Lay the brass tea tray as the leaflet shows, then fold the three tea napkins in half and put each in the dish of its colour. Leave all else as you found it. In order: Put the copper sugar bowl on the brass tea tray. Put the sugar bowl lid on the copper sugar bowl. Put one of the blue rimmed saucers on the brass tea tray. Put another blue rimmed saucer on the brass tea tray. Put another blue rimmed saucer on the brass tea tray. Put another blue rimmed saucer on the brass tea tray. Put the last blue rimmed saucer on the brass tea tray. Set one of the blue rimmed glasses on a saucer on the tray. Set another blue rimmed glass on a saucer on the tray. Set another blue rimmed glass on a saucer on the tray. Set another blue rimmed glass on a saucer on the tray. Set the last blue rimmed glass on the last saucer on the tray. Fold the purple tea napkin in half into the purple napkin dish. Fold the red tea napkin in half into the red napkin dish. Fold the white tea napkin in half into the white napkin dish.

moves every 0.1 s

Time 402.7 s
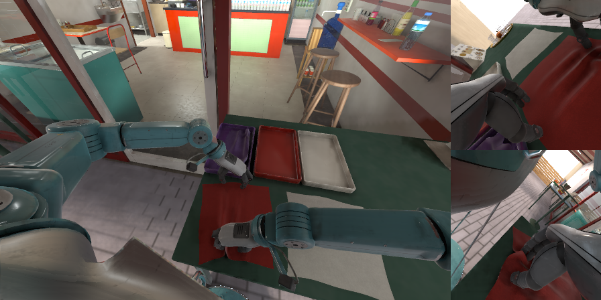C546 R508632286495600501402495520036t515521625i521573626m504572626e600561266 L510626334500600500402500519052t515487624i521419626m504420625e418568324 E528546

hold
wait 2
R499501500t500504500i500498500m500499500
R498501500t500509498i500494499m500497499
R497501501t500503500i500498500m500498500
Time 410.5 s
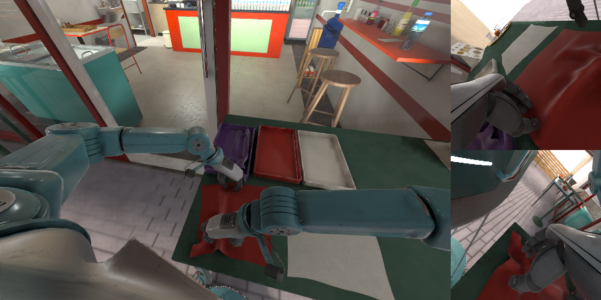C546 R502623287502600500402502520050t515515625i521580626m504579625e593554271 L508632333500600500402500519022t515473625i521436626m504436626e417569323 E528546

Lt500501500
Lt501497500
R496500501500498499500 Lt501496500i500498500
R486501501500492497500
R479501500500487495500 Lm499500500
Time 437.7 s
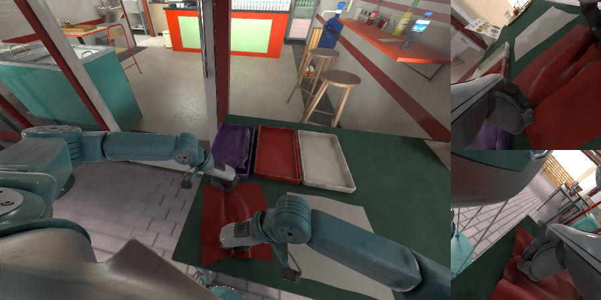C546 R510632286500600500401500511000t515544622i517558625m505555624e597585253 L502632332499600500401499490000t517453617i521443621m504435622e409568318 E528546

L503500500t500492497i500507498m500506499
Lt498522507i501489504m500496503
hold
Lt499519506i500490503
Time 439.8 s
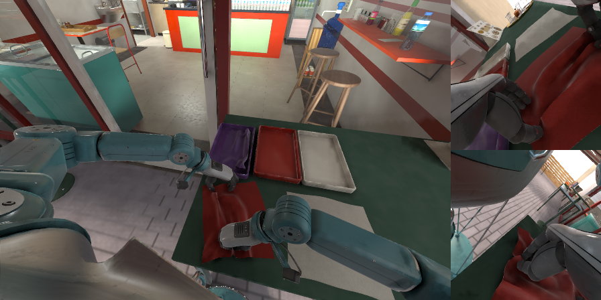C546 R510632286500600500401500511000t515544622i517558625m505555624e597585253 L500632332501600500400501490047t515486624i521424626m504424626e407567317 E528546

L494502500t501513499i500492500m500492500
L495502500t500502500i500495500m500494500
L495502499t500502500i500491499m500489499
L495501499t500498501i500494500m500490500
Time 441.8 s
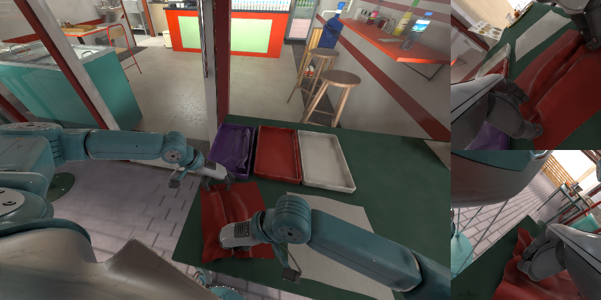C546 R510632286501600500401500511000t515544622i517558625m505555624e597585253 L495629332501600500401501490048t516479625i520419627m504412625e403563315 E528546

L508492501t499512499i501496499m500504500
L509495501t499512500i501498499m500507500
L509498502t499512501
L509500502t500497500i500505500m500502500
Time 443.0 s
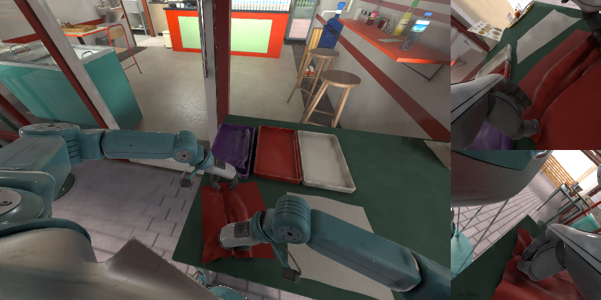C546 R510632286501600500401500511000t515544622i517558625m505555624e597585253 L502630332501600500400501490028t515473623i521431625m504429625e409567319 E528546

L499509500t502488497i499509498m500505499
L500507500t501500500i500501500m500500501
Lt500506501i500496501m500500501
Lt499511502
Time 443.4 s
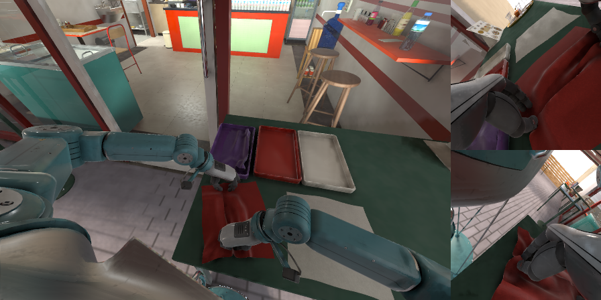C546 R510633286501600500401501511000t515544622i517558625m505555624e597585253 L503633333501600500401501490021t516469623i521435624m504432625e409568319 E528546

Lt499511502i500495501m500498501
L499503500t499510502i500496501
Lt499509502m500497501
Lt499504502i500500501m500500501
L497503500t500496499i500504499m500502499
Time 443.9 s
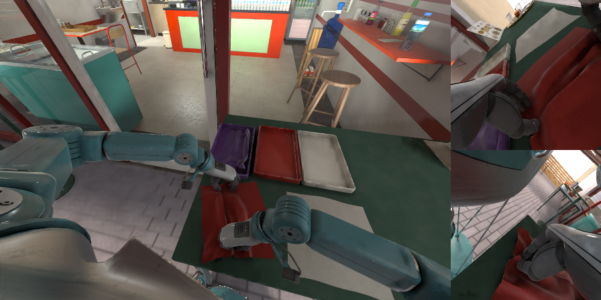C546 R510633286500600500401500511000t515544622i517558625m505555624e597585253 L503632332501600500401501490027t515473624i521431626m504431626e409568319 E528546

L496504500t501485496i500511497m500506498
L495504500t502474491i499519494m500511496
L496503500t503472490i499519494m500511497
L496501500i500514495
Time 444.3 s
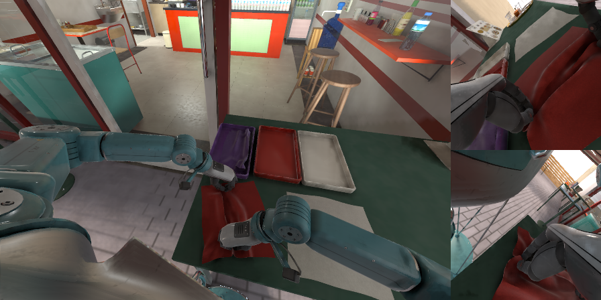C546 R510632286500600500401500511000t515544622i517558625m505555624e597585253 L501633332501600500401501490000t516453618i520444622m504441622e408567318 E528546

L497500500t502488495i500510497m500506499
L498500500t502491497m500504500
Lt499517506i500493503m500494503
Li500491504m500493504
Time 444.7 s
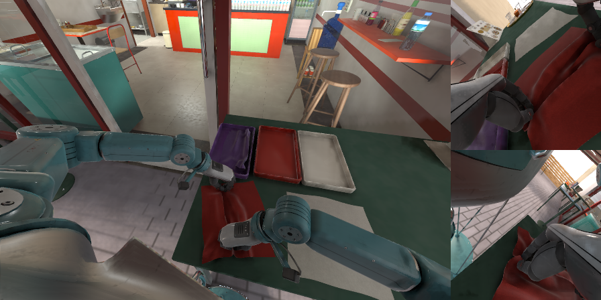C546 R510632286501600500401500511000t515544622i517558625m505555624e597585253 L500633332501600500401501490000t516457621i521444623m504442623e408567318 E528546

Li500490504
L500502500i500490503
Lt500505501i501490502m500497501
L501502500500500501500i501489502
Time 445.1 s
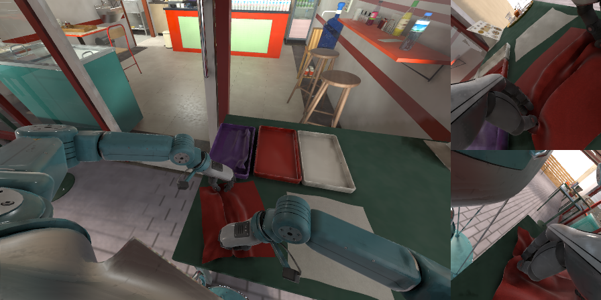C546 R510633286501600500401501511000t515544622i517558625m505555624e597585253 L500633332501600500400501490012t515467624i521440625m504439625e408567318 E528546

L502498500500500502500t500505501m500497501
L504492499500500503500t500507502i501488502m500495501
L509485500500502504500t501505501i500491501
L514482501499503506500t500501500i500501499m500498500
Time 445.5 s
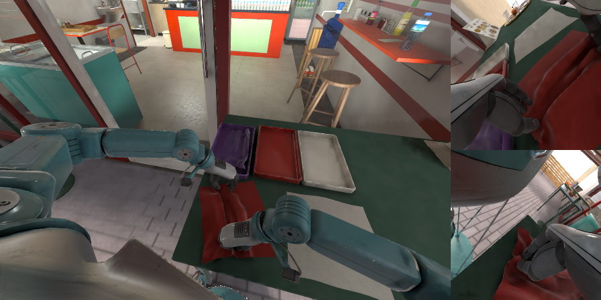C546 R510632286501600500401501511000t515544622i517558625m505555624e597585253 L502628332496600500400496492027t515473625i522428627m504434626e410566319 E528546

L524485505499504508500t500502499i499503498m500497499
L532491509499505509500
L534499508500505509500
L531505505500505508500
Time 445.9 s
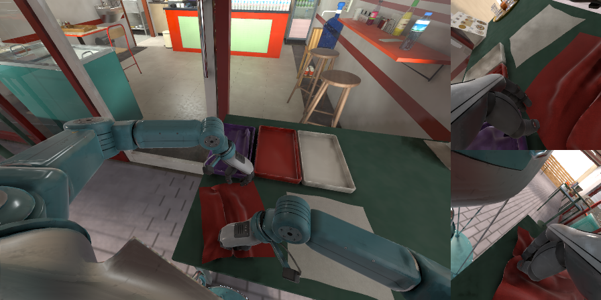C546 R510632286501600500401501511000t515544622i517558625m505555624e597585253 L514626335483599499401483498027t515474624i521432625m504432625e425568327 E528546

L523509502501504506500
L515510501501503503500
L507511501
L502509501
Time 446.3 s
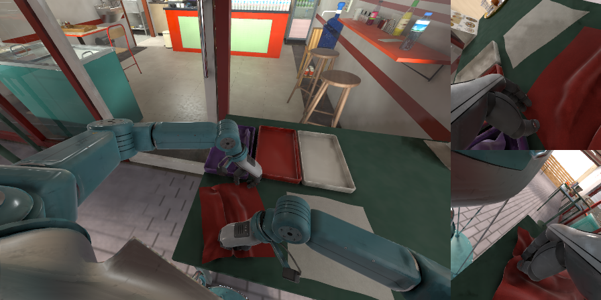C546 R510632286501600500401501511000t515544622i517558625m505555624e597585253 L519630336479598501402479502028t515475624i521432625m504432625e435571329 E528546

L500507500500500500500
L500505500
L503503499
L505501498
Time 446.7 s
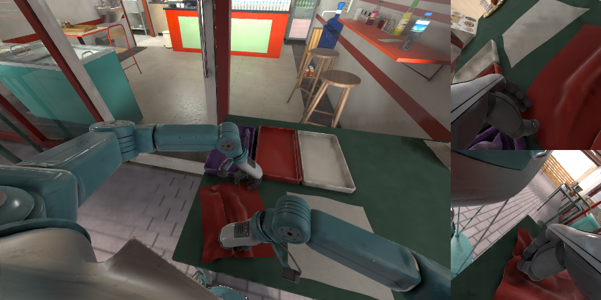C546 R510632286501600500401501511000t515544622i517558625m505555624e597585253 L520631335479598501402479502027t515475624i521433625m504432625e436572328 E528546

L507501498
L507500498i501499501
L507500497
L507500497
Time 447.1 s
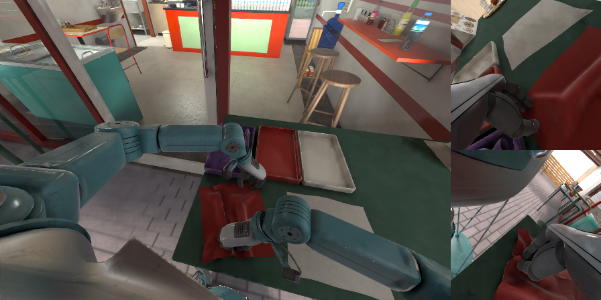C546 R510632286501600500401501511000t515544622i517558625m505555624e597585253 L523631334479598501402479502027t515475624i521434625m504432625e438572329 E528546

L507501497
L508501498
L508501497i500497500
L508500497i500496501
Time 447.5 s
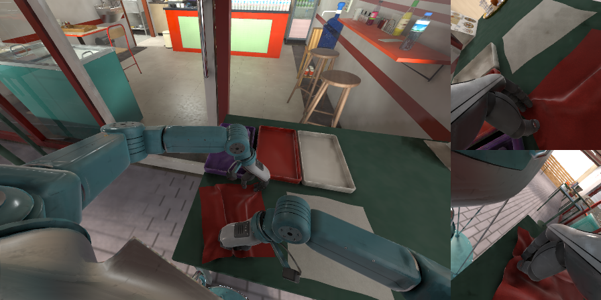C546 R510632286501600500401501511000t515544622i517558625m505555624e597585253 L526631333479598501402479502027t515474624i521434625m504432625e441573329 E528546

L507500498
L507501498i500496501
L507501497
L507501497
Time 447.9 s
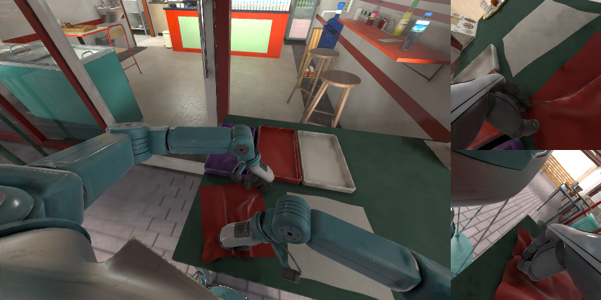C546 R510633286501600500401501511000t515544622i517558625m505555624e597585253 L529631332479598501402479502027t515474624i521433625m504432625e444573329 E528546

L507501497
L507501497
L507501498i500495500
L507501498
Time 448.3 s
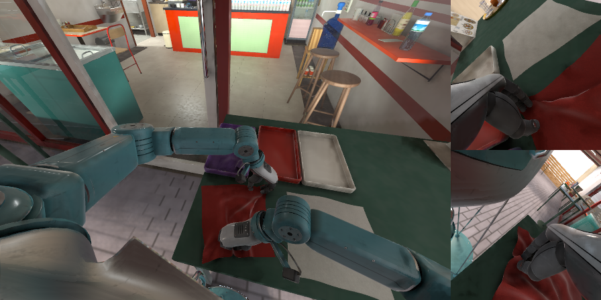C546 R510633286501600500401501511000t515544622i517558625m505555624e597585253 L532631331479598501402479502027t515474624i521433625m504432625e447574329 E528546

L508501498i500495501e507498502
L507500497
L505496498
L502492499t500503500i500492501m500497500
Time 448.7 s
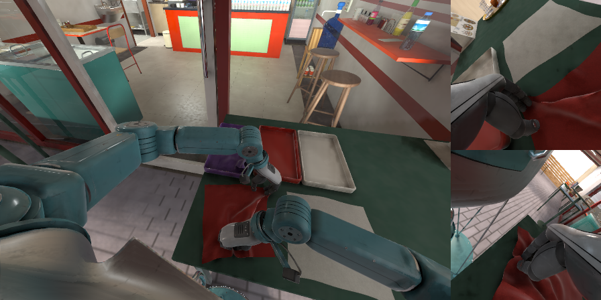C546 R510632286501600500401500511000t515544622i517558625m505555624e597585253 L534630330479598501402479502029t515475624i521429626m504432625e449573329 E528546

L496488501500501497500i500495500
L489486502500502494500i500500499
L478487503499502493500t500505500i500499499m500495500
L469491502499502493500t500503500i500501499m500498500
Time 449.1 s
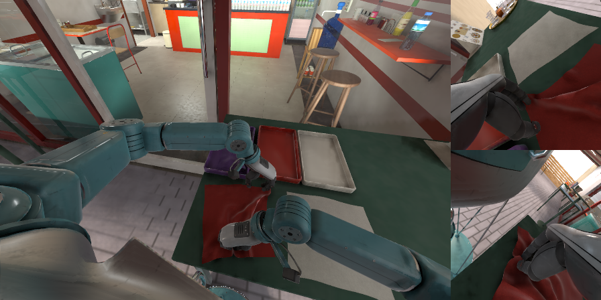C546 R510632286500600500401500511000t515544622i517558625m505555624e597585253 L528625331487599501401487504037t515479624i521427625m504427625e442571330 E528546

L464496502499502493500t500507500i500495500m500493500
L463499503499501493500t500502500i500498500m500498500
L467501503499500494500t501507500i500493500m500493500
L473502502500500495500
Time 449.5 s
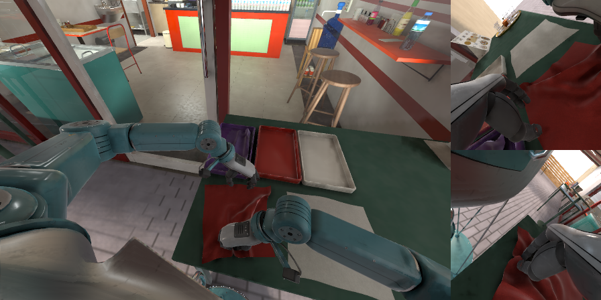C546 R510632286500600500401500511000t515544622i517558625m505555624e598585253 L514624331496600500400496506047t515484624i521422625m504422625e423569325 E528546

L481503501500500496500
L487502501
L493501501499500499500t500501500
hold
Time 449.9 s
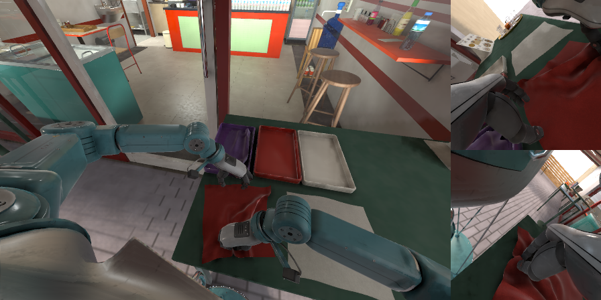C546 R510632286500600500401500511000t515544622i517558625m505555624e597585253 L510625332500600500400500506053t515487624i521419625m504419625e416568323 E528546

hold
hold
L497503499500497500500t500505500i500495500m500495500
L494506498500495499500t500503500i500497500m500497500
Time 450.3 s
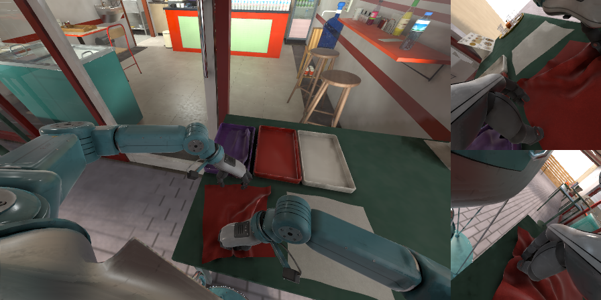C546 R510632286500600500401500511000t515544622i517558625m505555624e597585253 L509626331500600500400500503057t515489624i521417625m504417625e416568322 E528546

L492508498500496499500t500508500i500492500m500493500
L493508499500498500500t500508500i500492500m500492500
L496509499
L499509499
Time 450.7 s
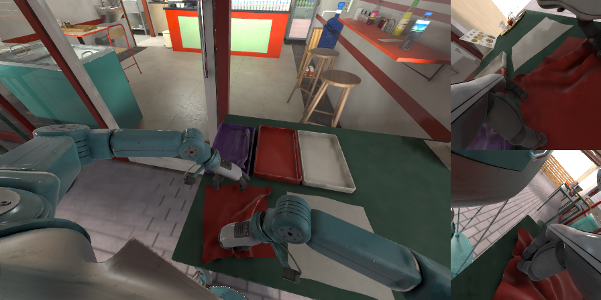C546 R510632286500600500401500511000t515544622i517558625m505555624e597585253 L507629331500600500400500500074t515497624i521409625m504409625e413569320 E528546

L500509500
L501508501
L501507501
L500506500
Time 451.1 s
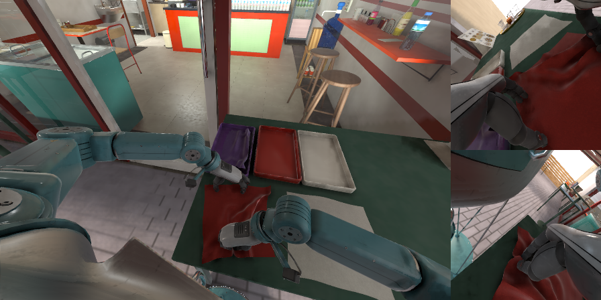C546 R510632286501600500401500511000t515544622i517558625m505555624e597585253 L507632331500600500400500500075t515498624i521408625m504408625e414570320 E528546

L500504500
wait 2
L498503500t500495501i500503501m500502501
L497503500t500488501i500508501m500504501
L496503500t501477499i500515500m500508500
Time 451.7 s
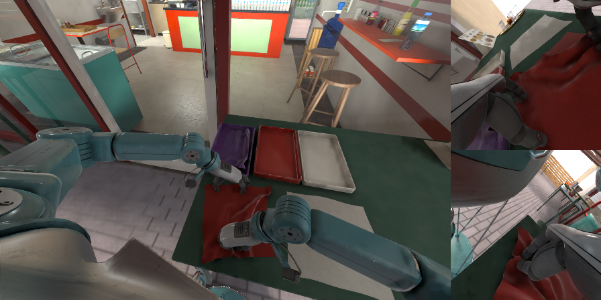C546 R510632286501600500401500511000t515544622i517558625m505555624e597585253 L507632331501600500400501500072t515497625i521411626m504408625e413570320 E528546

L496504500t502466496i499521498m500513499
L496504500t502467495i499519498m500513499
L496504499t502470492i499520496m500514498
L495503500t501487496i500515497m500513499
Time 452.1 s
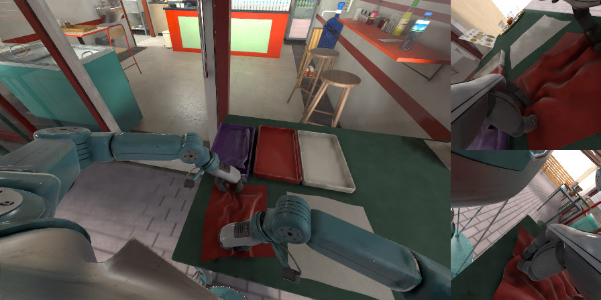C546 R510632286500600500401500511000t515544622i517558625m505555624e597585253 L506632331501600500400501500022t517463620i520429624m504423624e412570320 E528546

L494503500t500498499i500510498
L495502501t499508504i501499501m500503501
L496502500t498515505i501492502m500500501
L495502500t498522505i501486503m500494502
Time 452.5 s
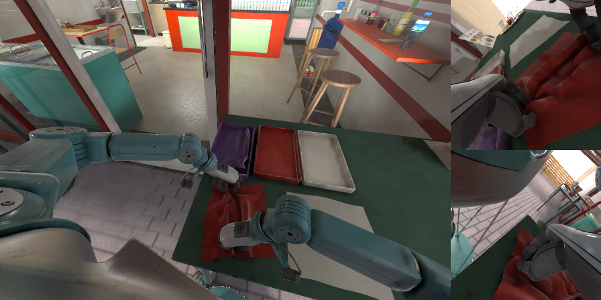C546 R510632286500600500401500511000t515544622i517558625m505555624e597585253 L504632331501600500400501500018t516465622i521436624m504428624e411569319 E528546

L495503500t499518503i500488502
Lt500516502i500491501m500495501
Lt500514501i500493501m500496501
Lt500514500i500494500
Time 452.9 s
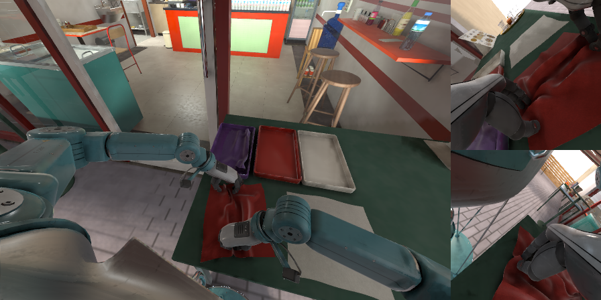C546 R510632286500600500401500511000t515544622i517558625m505555624e597585253 L504632331501600500400501500037t515477624i521425625m504424625e411569319 E528546

Lt500514500m500496500
Lt500512500
hold
Lt500507501
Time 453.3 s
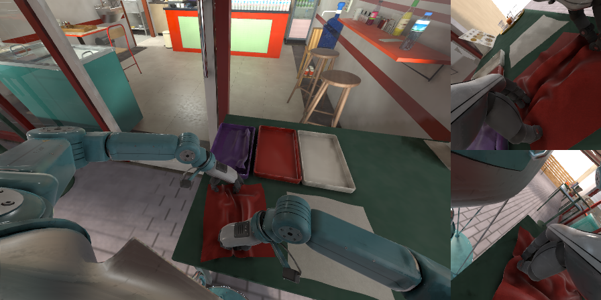C546 R510632286500600500401500511000t515544622i517558625m505555624e597585253 L504632331501600500400501500048t515486624i521423625m504422625e411569319 E528546

Lt500496500i500502500m500501500
Lt500495500
L497504501t500497500i500501500m500501500
L495504501t500501500i500497500m500497500
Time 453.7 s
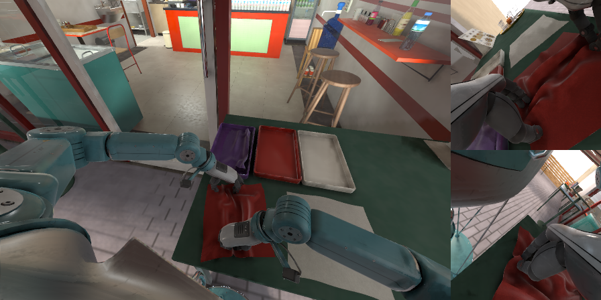C546 R510632286501600500401500511000t515544622i517558625m505555624e597585253 L503632331501600500400501500048t515485624i521422625m504422625e411569319 E528546

L495504501t500504500i500496500m500495500
L495503500t500506500i500496500m500495500
L495503500t500510501i500494501m500493501
L495503500t500510501i500496500m500495501
